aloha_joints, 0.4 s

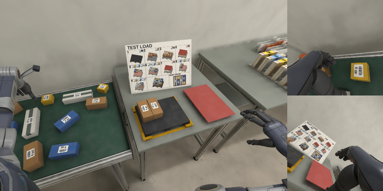R joints 4 20 69 104 67 -105 -71, 430 -359 172, 64 30 -71, 64 30 71, 96, tips 15 -12 123, 21 106 124, 4 106 125, -13 107 122, -28 104 102. L joints 57 68 -45 35 24 -60 29, 546 688 101, 0 0 -100, -52 -86 0, 76, tips 15 -1 125, 21 -92 126, 4 -93 125, -13 -93 122, -27 -93 108. Torso joints 581. Base. Camera 114 7 642, 68 9 -73, 12 -99 0
[1.002, 1.185, -0.788, 0.606, 0.425, -1.055, 0.513, 0.79, 0.015, -0.001, 0.125, 0.021, -0.092, 0.126, 0.004, -0.093, 0.125, -0.013, -0.093, 0.122, -0.027, -0.093, 0.108, 0.061, 0.356, 1.196, 1.812, 1.167, -1.835, -1.241, 1.00, 0.015, -0.012, 0.123, 0.021, 0.106, 0.124, 0.004, 0.106, 0.125, -0.013, 0.107, 0.122, -0.028, 0.104, 0.102, 0.581, 0.000, 0.000, 0.000]

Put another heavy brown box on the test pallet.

[0.998, 1.187, -0.788, 0.604, 0.424, -1.057, 0.516, 0.79, 0.015, -0.002, 0.125, 0.021, -0.092, 0.126, 0.004, -0.092, 0.125, -0.013, -0.092, 0.122, -0.027, -0.094, 0.107, 0.065, 0.362, 1.192, 1.802, 1.159, -1.833, -1.246, 1.00, 0.015, -0.012, 0.123, 0.021, 0.106, 0.124, 0.004, 0.106, 0.125, -0.013, 0.107, 0.122, -0.028, 0.104, 0.102, 0.581, -0.045, 0.093, 0.001]
